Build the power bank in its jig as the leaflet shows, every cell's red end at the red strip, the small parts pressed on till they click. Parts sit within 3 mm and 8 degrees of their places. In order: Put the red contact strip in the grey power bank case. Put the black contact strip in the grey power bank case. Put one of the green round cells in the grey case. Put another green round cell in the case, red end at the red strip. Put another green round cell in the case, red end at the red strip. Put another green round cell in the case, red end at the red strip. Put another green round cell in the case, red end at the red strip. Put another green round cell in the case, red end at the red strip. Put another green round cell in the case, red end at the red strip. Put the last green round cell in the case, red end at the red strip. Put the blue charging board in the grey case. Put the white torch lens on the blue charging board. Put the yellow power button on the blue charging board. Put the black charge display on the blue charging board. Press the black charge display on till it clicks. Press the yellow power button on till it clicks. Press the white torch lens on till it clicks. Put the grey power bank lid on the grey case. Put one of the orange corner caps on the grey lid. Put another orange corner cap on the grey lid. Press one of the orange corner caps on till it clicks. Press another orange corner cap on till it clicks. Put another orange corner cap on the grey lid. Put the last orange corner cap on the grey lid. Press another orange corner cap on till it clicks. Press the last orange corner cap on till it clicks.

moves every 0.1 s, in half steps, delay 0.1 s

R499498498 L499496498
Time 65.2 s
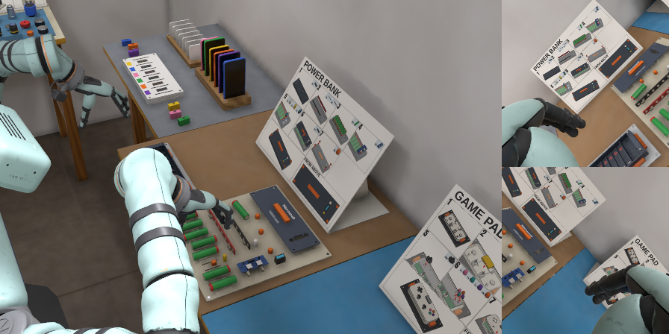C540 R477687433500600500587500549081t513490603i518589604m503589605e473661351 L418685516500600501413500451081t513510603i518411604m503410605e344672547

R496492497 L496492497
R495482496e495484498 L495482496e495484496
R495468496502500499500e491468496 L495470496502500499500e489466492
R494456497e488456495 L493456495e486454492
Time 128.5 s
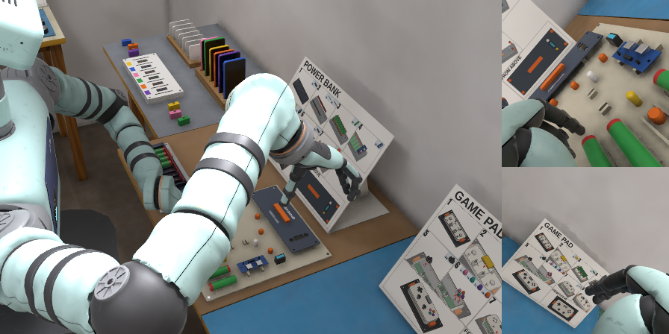C540 R523641407500600500597500524081t513490603i518589604m503589605e471612334 L473758495500600501410500457051t512504604i513417605m505464562e413697547

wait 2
L498496501t500495500i500505500
hold
L498496501t500495500i500505500
Lt500495500i500505500
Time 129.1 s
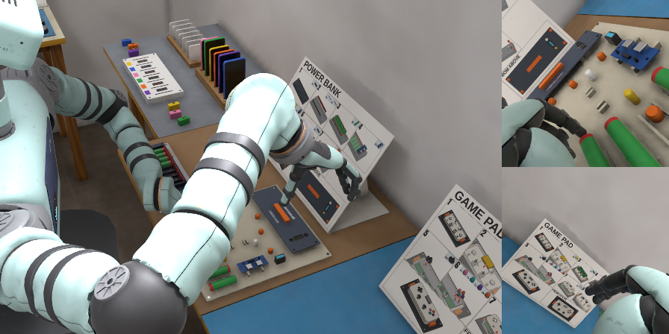C540 R523641407500600500597500524081t513490603i518589604m503589605e471612334 L473758495500600501410500457044t513499605i513422605m505464562e413697547

Lt500495500i500505500
Lt500499500i500501500
Lt500494501i500506501m500500499
Lt500488501i500511501m500500497
Lt501485500i501514500
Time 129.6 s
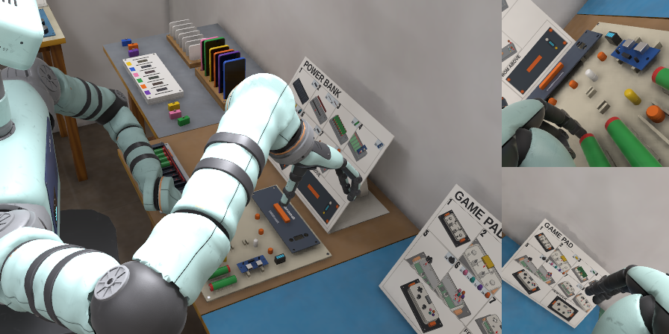C540 R523641407500600500597500524081t513490603i518589604m503589605e471612334 L473758495500600501410500457041t513498605i513424606m505464561e413697547

Li501514500m500500497
Lm500500497
hold
Lm500500497
hold
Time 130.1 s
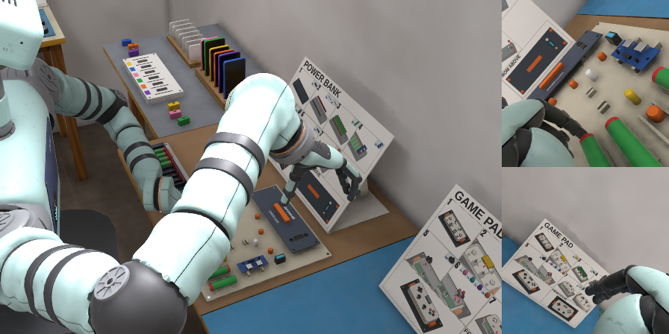C540 R523641407500600500597500524081t513490603i518589604m503589605e471612334 L473758495500600501410500457040t513497605i513425606m505464556e413697547

hold
L500472500m500500498e507488508
L497448506e505478518
L481444536e482460538
L466452567t500487500m500499499e459438557
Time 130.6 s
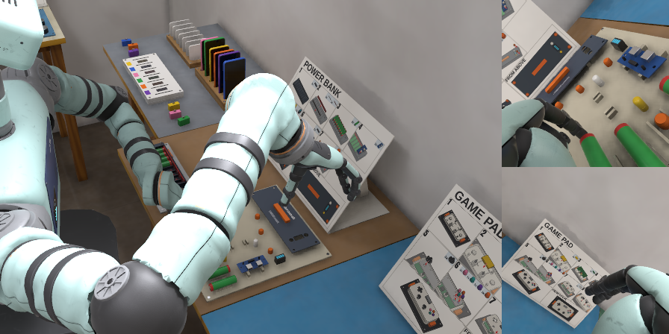C540 R523641407500600500597500524081t513490603i518589604m503589605e471613334 L472752497500600501410500457040t513497605i513425606m505464554e411692552

L455468592
L446486604
L446494608
L448498609
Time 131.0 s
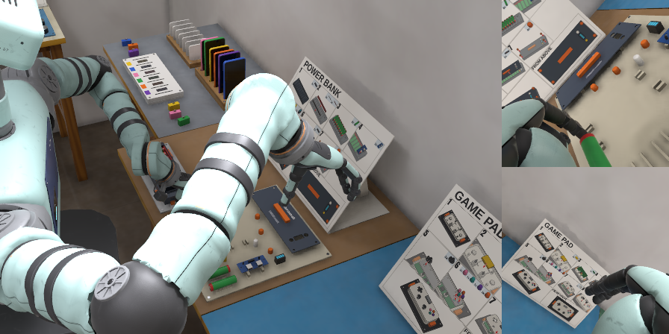C540 R523641407500600500597500524081t513490603i518589604m503589605e471613334 L462746517500600501410500457041t513497605i513425606m505463553e395674564

L449500606e438406525
L448500604
L446498604
L447498603
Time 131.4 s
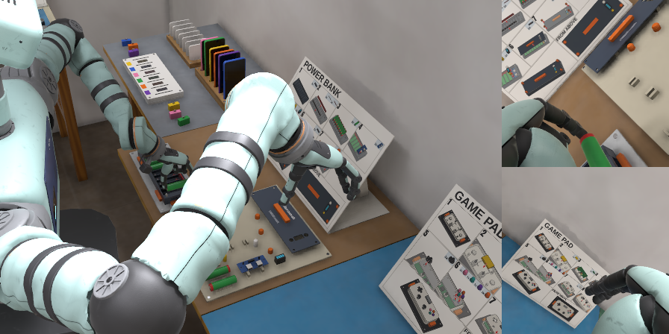C540 R523641407500600500597500524081t513490603i518589604m503589605e471612334 L451747541500600501410500457041t513497605i513425606m505463553e382655568

L451502594
L458508581
L469518556
L483522530
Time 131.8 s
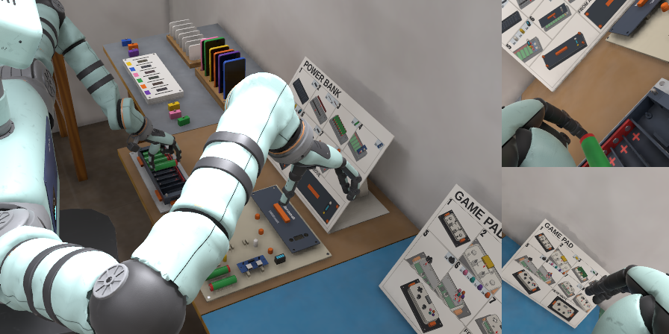C540 R523641407500600500597500524081t513490603i518589604m503589605e471612334 L441748560500600501410500457041t513497605i513425606m505463553e377647567

L492512511
hold
hold
hold
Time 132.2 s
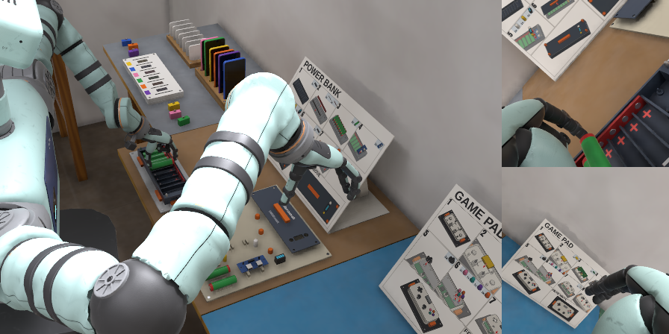C540 R523641407500600500597500524081t513490603i518589604m503589605e471612334 L440751563500600501410500457041t513497605i513425606m505463553e376648567

hold
L499504498
L498512497500498500500
L498512497
L499508498
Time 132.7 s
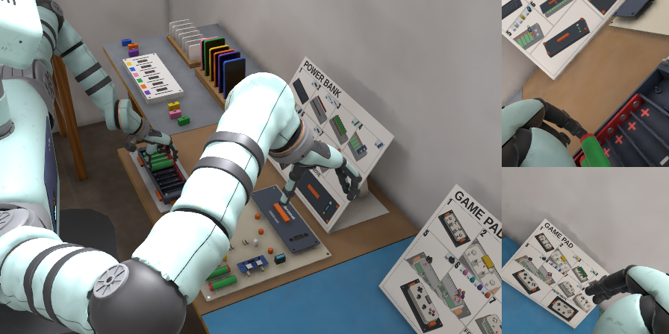C540 R523641407500600500597500524081t513490603i518589604m503589605e471612334 L440753563500600501410500456041t513497605i513425606m505463553e377651567

L499504498
hold
hold
Lt501490500i501510500
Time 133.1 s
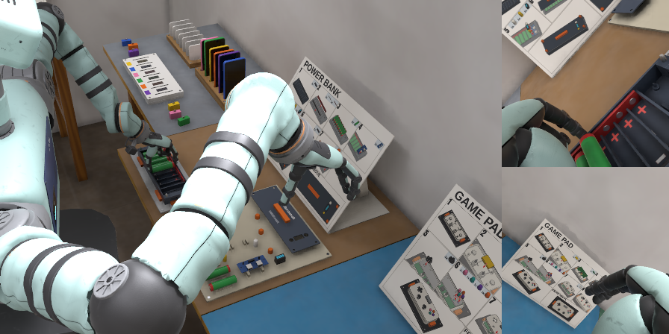C540 R523641407500600500597500524081t513490603i518589604m503589605e471612334 L440755563500600501410500456042t513498605i513424605m505463553e377651567

Lt500497500i500503500
Lt500501500i500499500
L499496498t500501500i500499500
Lt500502500i500498500
Lt500502500i500498500
Lt500504500i500496500
hold
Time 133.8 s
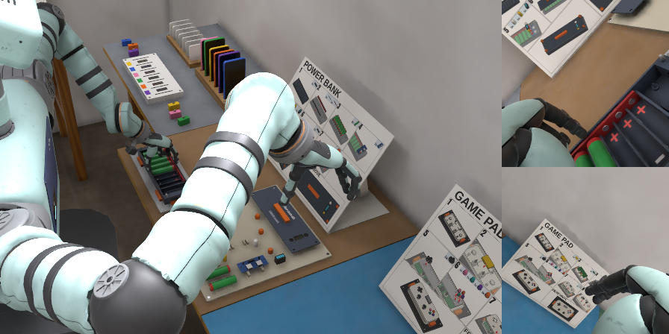C540 R523641407500600500597500524081t513490603i518589604m503589605e471612334 L440754563500600501410500456047t512501605i513420605m505463553e377651567

Lm500500501
Lt500501500i500499500m500501505
Lt500501500i500499500m500500505
Lm500500505
L500492496m500500505
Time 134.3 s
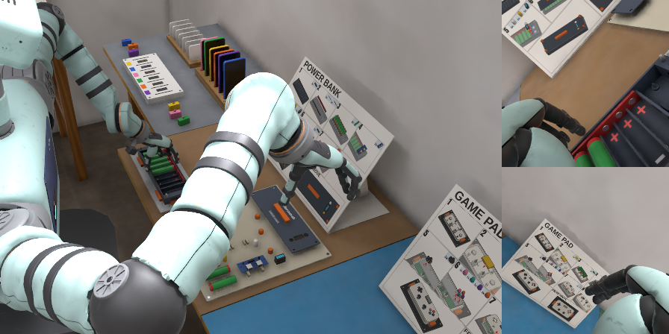C540 R523641407500600500597500524081t513490603i518589604m503589605e471612334 L440754563500600501410500456051t512504604i513417605m505463557e377651567

L506476483
L515462464
L527468433m500500501
L540480404e531534503
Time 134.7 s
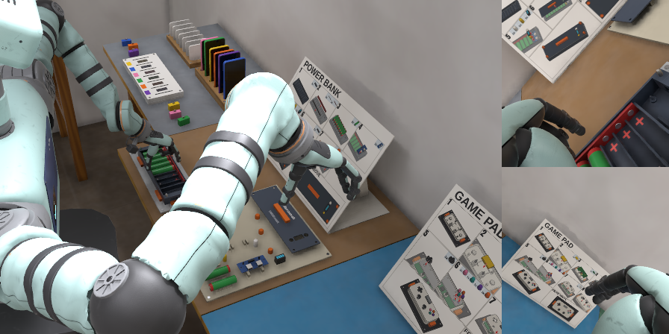C540 R523641407500600500597500524081t513490603i518589604m503589605e471612334 L442749557500600501410500456051t512504604i513417605m505463562e378650568

L548490393
L549496390
L546496390
L546496390
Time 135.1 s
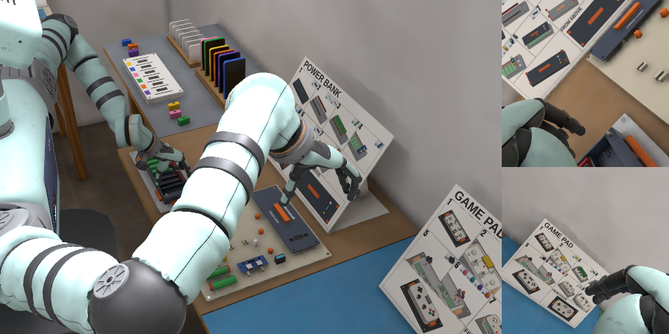C540 R523641407500600500597500524081t513490603i518589604m503589605e471612334 L453748534500600501410500456051t512504604i513417605m505463562e388666567

L548496389e570592470
L548496389e578590459
L549498390e578588447
L548498393
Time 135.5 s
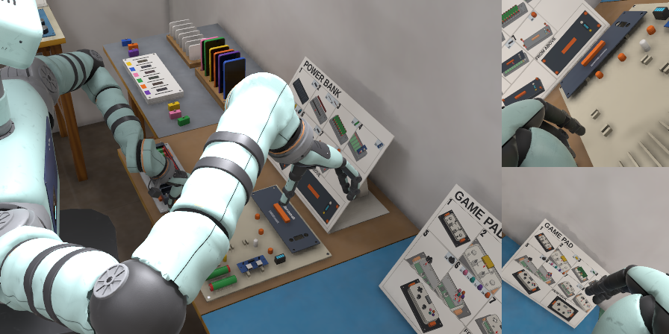C540 R523641407500600500597500524081t513490603i518589604m503589605e471612334 L464748510500600501410500456051t512504604i513417605m505463562e404686558

L542500399
L535504412499502498500
L525512438e541536450
L513518465
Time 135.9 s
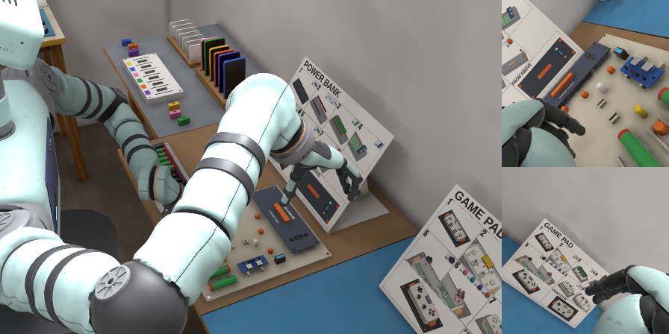C540 R523641407500600500597500524081t513490603i518589604m503589605e471612334 L473749489500600500410500456051t512504604i513417605m505463562e416699544

L504512486
L498504497500500500500
L497498499
hold
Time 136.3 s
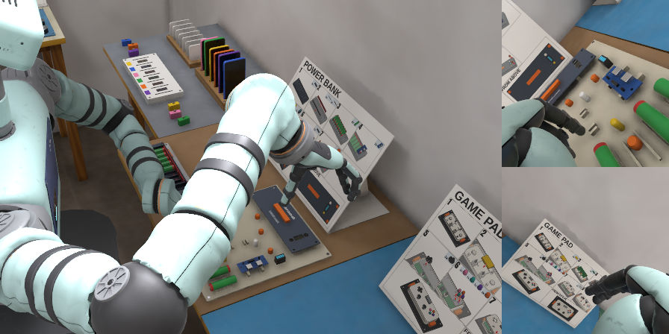C540 R523641407500600500597500524081t513490603i518589604m503589605e471612334 L474752486500600501410500457051t512504604i513417605m505463562e417701542

L498500501
L499514503
L497526504
L497526502
